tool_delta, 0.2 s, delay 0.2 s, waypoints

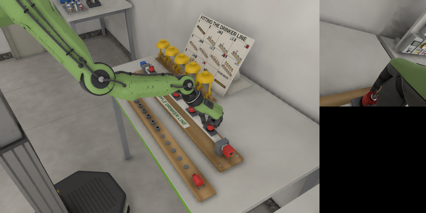R 152 683 711, 2 100 7, 97 0 -26, 12, tips 14 28 124, 15 64 125, 7 45 63, -10 43 56. Base. Camera 786, -4 63 77, 100 7 0

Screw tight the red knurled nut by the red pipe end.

R499501500495531526488t504514496i502488497m500500500r500500500 B500500500
